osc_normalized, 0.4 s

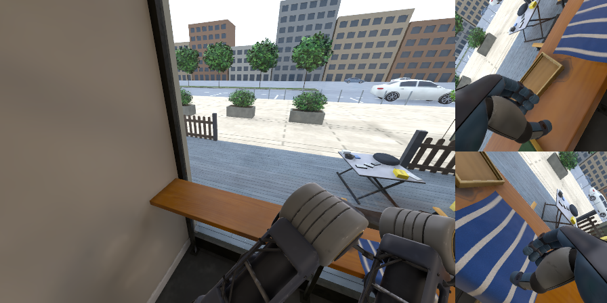R 703 -507 75, 3 0 -100, 99 -10 3, 28, tips 13 19 105, 18 60 105, 3 60 105, -10 60 102. L 677 -234 130, 2 -1 -100, -96 29 -3, 28, tips 13 -19 104, 18 -60 105, 3 -60 105, -10 -60 102. Head 21 26. Camera 148 32 743, 84 32 -44, 36 -93 0

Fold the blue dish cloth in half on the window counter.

[0.014, -0.442, 0.052, 0.008, -0.004, 0.102, 0.29, 0.000, 0.000, 0.000, 0.000, 0.000, 0.000, 0.000, 0.000, 0.000, 0.000, 0.000, 0.000, 0.142, -0.526, -0.138, 0.000, -0.004, 0.138, 0.29, 0.000, 0.000, 0.000, 0.000, 0.000, 0.000, 0.000, 0.000, 0.000, 0.000, 0.000, 0.000, 0.000, 0.000]
